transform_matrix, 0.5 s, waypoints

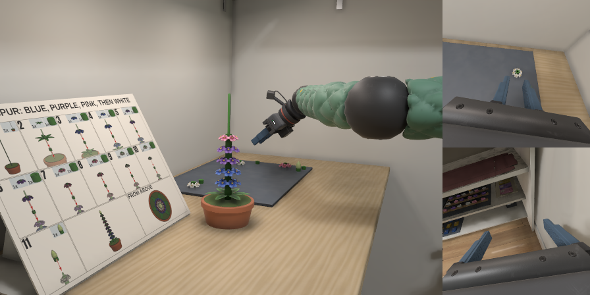R 454 -242 565, 84 0 -54, 0 -100 0, 110. L 1022 -74 860, 76 -7 -65, -10 -99 -1, 28. Base. Camera 492 1173 1082, 46 -87 -18, -88 -47 1
right matrix: 0.542 -0.001 0.840 0.454 0.001 -1.000 -0.002 -0.242 0.840 0.001 -0.542 0.565; gripper: 0.110
left matrix: 0.645 -0.102 0.757 1.022 -0.070 -0.995 -0.074 -0.074 0.761 -0.005 -0.649 0.860; gripper: 0.028
base: 0.000 0.000 0.000

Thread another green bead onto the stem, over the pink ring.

right matrix: 0.542 0.000 0.840 0.454 0.000 -1.000 0.000 -0.243 0.840 0.000 -0.542 0.565
left matrix: 0.639 -0.150 0.754 1.046 -0.099 -0.989 -0.113 -0.129 0.763 -0.003 -0.647 0.822
